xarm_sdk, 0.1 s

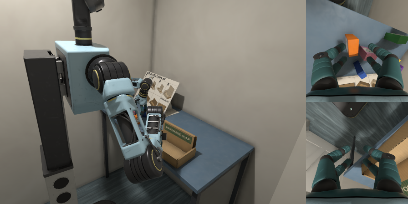R 299 -183 880, 5 -5 -100, 70 71 0, 28, tips 19 -22 131, 19 22 131, -19 22 131, -19 -22 131. L 425 238 901, -12 28 -95, -35 89 31, 50, tips 19 33 131, 19 -33 131, -19 -33 131, -19 33 131. Base. Camera -121 -760 1457, 51 76 -39, 84 -54 6
right.set_servo_cartesian([298.8, -183.3, 880.3, -179.7, 3.9, 135.4])
right.set_gripper_position(211)
right.move_thumb(18.7, -22.0, 131.1)
right.move_index(18.6, 21.9, 131.1)
right.move_middle(-18.6, 22.2, 131.1)
right.move_ring(-18.6, -21.9, 130.9)
left.set_servo_cartesian([425.2, 238.5, 901.4, 162.1, -0.3, -158.6])
left.set_gripper_position(380)
left.move_thumb(18.7, 33.2, 131.5)
left.move_index(18.6, -33.0, 131.1)
left.move_middle(-18.6, -33.4, 131.3)
left.move_ring(-18.6, 33.0, 131.2)
base.move(0.0, 0.0, 0.0)

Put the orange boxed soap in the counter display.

right.set_servo_cartesian([299.1, -183.3, 880.3, -179.7, 3.9, 135.4])
right.set_gripper_position(209)
right.move_thumb(18.7, -21.7, 131.7)
right.move_index(18.6, 22.0, 131.5)
right.move_middle(-18.6, 21.9, 131.6)
right.move_ring(-18.6, -21.5, 131.3)
left.set_servo_cartesian([426.2, 238.4, 889.9, 162.1, -0.4, -159.1])
left.set_gripper_position(383)
left.move_thumb(18.7, 33.4, 131.5)
left.move_index(18.6, -33.3, 131.2)
left.move_middle(-18.6, -33.1, 131.3)
left.move_ring(-18.6, 33.3, 131.3)
base.move(-0.1, -0.1, 0.0)
